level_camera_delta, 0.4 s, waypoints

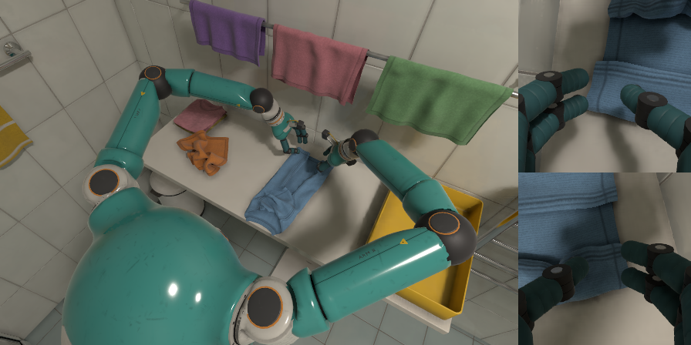R 199 743 618, -22 85 48, 68 -22 70, 24, tips 0 -21 145, 12 20 147, -12 20 147. L 119 742 685, 54 84 2, -44 31 -84, 24, tips 0 21 145, 12 -20 147, -12 -20 147. Base. Camera 1667, -2 79 61, 100 2 0

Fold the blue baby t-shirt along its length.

R515546516486488515502t500499500i500501500m500501500 L514545516475515511501t500501500i500499500m500499500
